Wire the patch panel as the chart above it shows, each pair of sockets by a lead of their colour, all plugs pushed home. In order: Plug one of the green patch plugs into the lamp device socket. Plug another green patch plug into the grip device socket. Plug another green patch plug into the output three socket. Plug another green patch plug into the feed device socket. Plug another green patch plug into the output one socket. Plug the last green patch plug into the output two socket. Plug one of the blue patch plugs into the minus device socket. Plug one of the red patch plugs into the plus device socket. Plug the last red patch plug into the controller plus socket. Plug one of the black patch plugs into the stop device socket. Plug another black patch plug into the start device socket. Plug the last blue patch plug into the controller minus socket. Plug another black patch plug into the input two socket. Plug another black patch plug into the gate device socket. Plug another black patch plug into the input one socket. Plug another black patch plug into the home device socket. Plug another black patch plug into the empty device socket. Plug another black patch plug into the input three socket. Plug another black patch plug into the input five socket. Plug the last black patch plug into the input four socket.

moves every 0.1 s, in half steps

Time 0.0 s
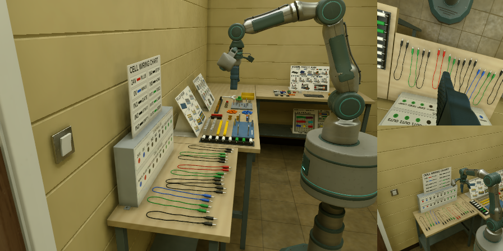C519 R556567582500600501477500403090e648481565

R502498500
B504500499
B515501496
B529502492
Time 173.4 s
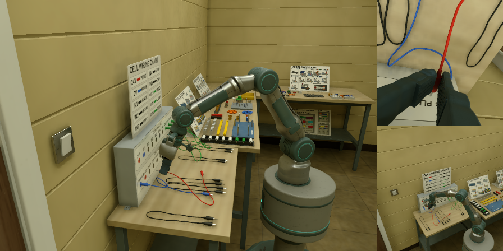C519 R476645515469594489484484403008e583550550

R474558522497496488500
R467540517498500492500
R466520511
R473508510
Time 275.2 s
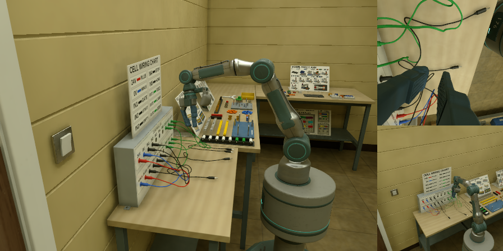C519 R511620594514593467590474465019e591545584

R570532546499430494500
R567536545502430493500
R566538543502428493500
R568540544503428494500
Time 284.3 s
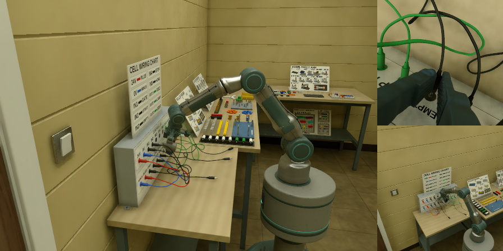C519 R477654588482592534485532406008e575553568

R492498503
hold
hold
R492498503
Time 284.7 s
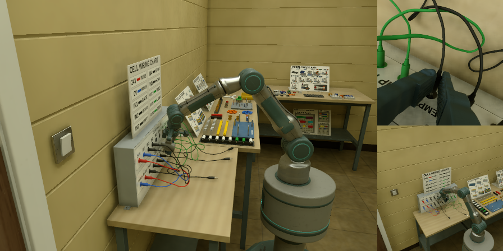C519 R476654588482592534485532406008e574554568

R482500504
R480500504
R482498506
hold
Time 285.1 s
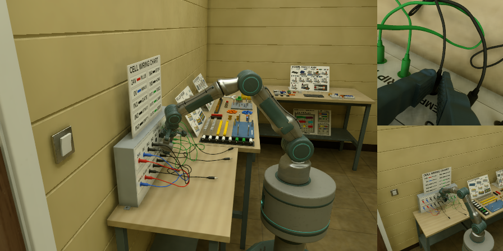C519 R473654589483593534485532406008e572556568

R492498503
R496498502
R500498500
R502498500
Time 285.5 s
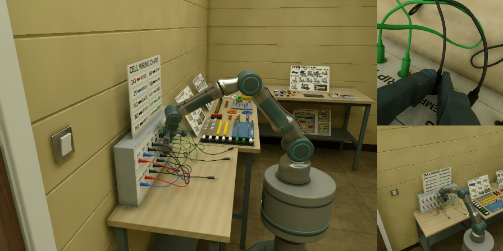C519 R473654589482592534485532406007e572556568

hold
hold
R502498502500500502510
hold
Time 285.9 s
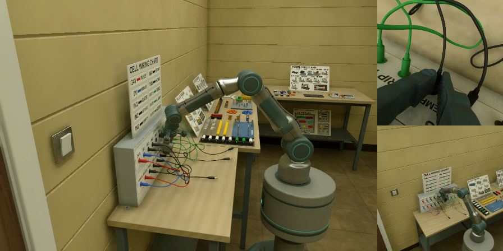C519 R473654589482592534485532406008e572555568

hold
R502498500
R508486495498502500500
R519468488498504500500
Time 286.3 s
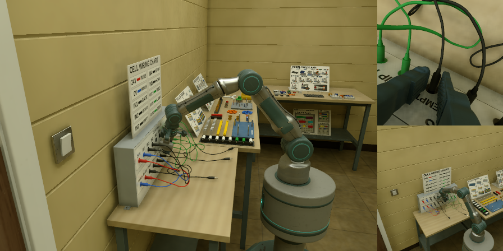C519 R474653588482592534484531406017e573555568

R532444479496514500500
R543422471492528501500
R555410472488540502504
R570408482484550503500
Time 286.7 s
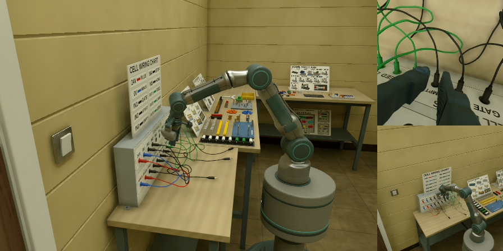C519 R484637583488594531463525410020e581549566

R582422501483556505500
R594450524482562508497
R597482542483564510500
R591506553484564509500
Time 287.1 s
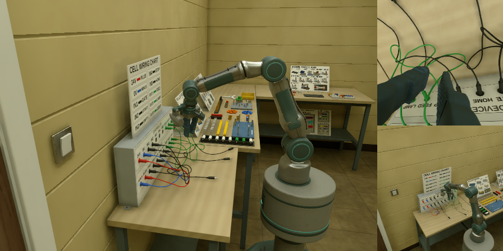C519 R503629588493597523426510434018e597541569

R581522556486562511500
R574530561489562514500
R573530560490562515500
R569530556492562516500
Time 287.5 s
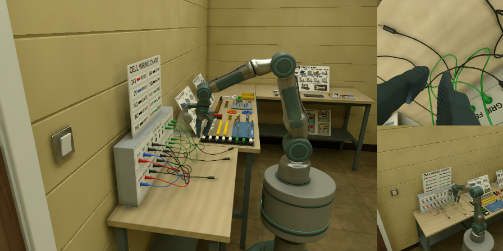C519 R519635601492598517404496474018e610536573

R566532555494562517500
R568532558499562518500
R572532561501562518500
R576534562501562520500
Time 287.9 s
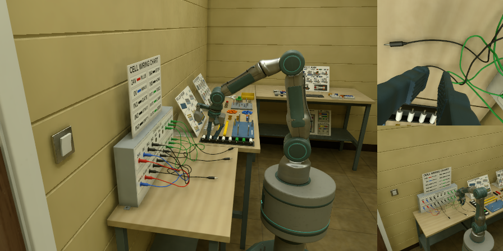C519 R534643613486597520404482520018e620534574

R581536565504562520500
R585536566507562517500
R588536563509558516500
R588538564510552513500
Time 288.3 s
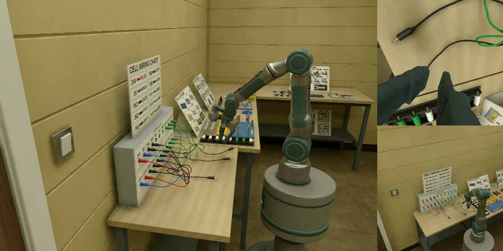C519 R552652627484594530425469558018e628533573

R582538561510544510500
R572538553510536507500
R553538540507524504500
R528540530504512501500
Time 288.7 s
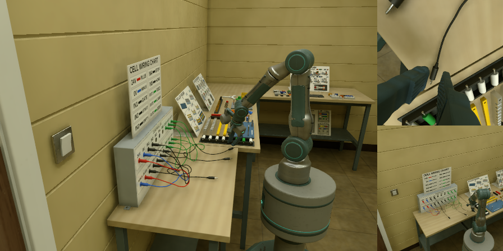C519 R565661637487592537442462572018e628533574

R510532517
R503516507
hold
hold
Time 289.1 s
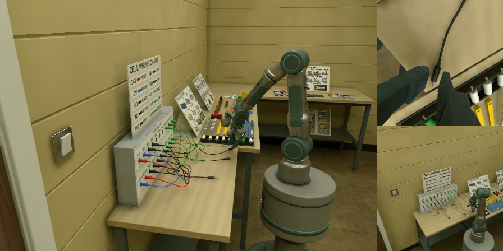C519 R566664639488592538443462573018e624534577

hold
R496506509
R490518517500502500500
R490524517
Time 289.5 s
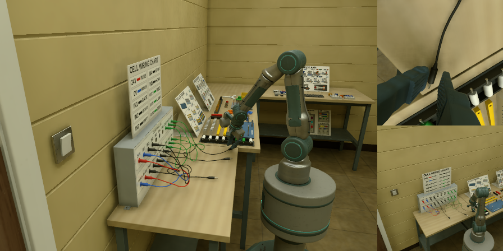C519 R564667641488592538443462573018e621534580

R495524511
R499520504
R500520500500500500495
R501516498
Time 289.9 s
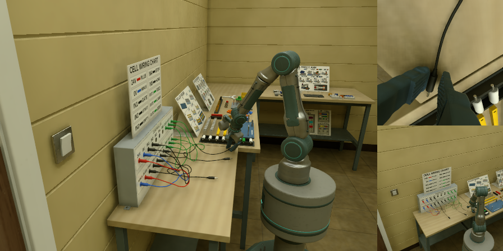C519 R563672643489592538443463573014e616536584

R504510498500500500493
R504506498
R502506497
R501508498
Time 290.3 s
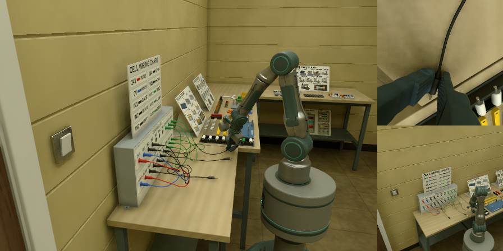C519 R564673643488592538443462573010e615536585

R501510498500500500497
hold
R502512497501500498495
R502510497499500497495
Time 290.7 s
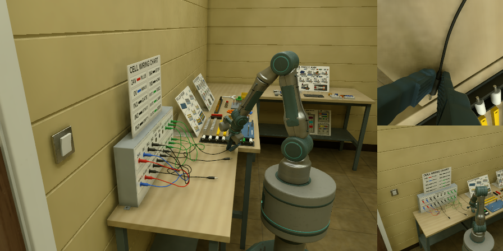C519 R564673643487591539444461573008e615536585

hold
R502508497
R502506497
R502494497
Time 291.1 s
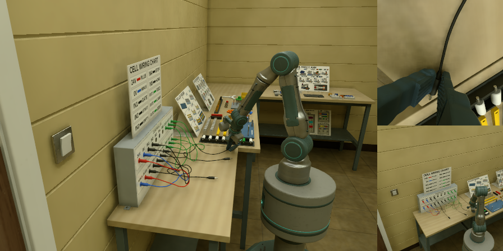C519 R564673642488591539444462573008e615536585

R503478495
R505460493
R506452492
R505468493
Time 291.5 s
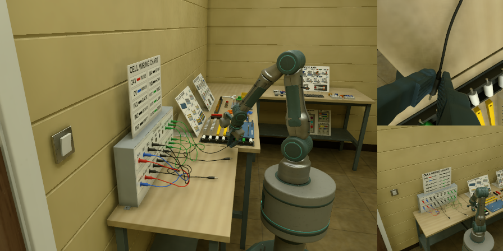C519 R564666641488592538443462573008e621535580

R502488497
hold
hold
R494470488500496500500
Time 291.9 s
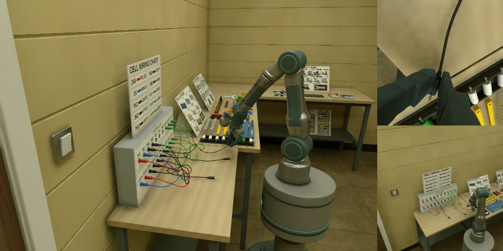C519 R564665641489592538443463573008e622534579

R486438481500488500500
R485408477498478499500
R484392481497468498500
R483384480497460497500
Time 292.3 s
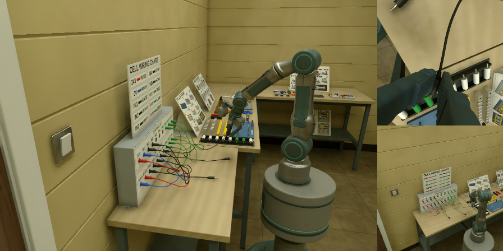C519 R561645637483592535430464561008e635533570

R481386476497454497500
R476386468497448497500
R467388460496444495500
R453398449497442495500
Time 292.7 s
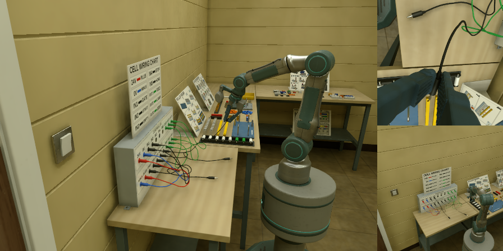C519 R555621629474593525411467530008e646533562

R439416440496440495500
R430438429496436495500
R425458418499434494500
R420478411499434494500
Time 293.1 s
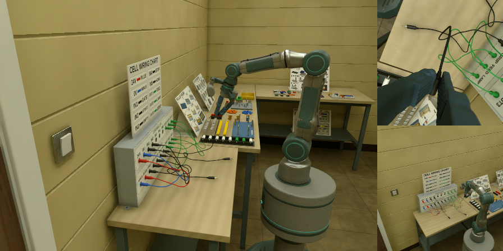C519 R539609614471595511405472487008e643533565

R417494409498432494500
R415508408499432496500
R416516409499434496500
R418520408502436496500
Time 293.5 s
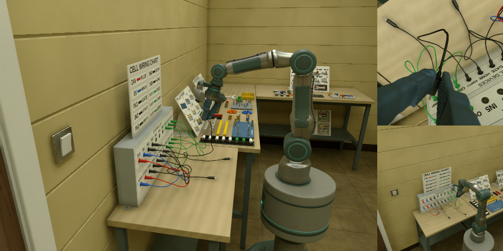C519 R521611595473596498421477443008e631533570

R418524410502438497500
R418528412502440497500
R419530417501444499500
R421532420502448499500
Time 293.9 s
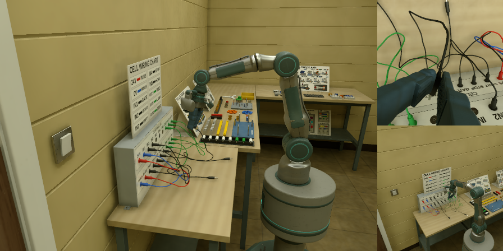C519 R503617576479597490452481415008e612536572

R420532424502452499500
R421532429502458499500
R423532437503466501500
R431526454503476501500
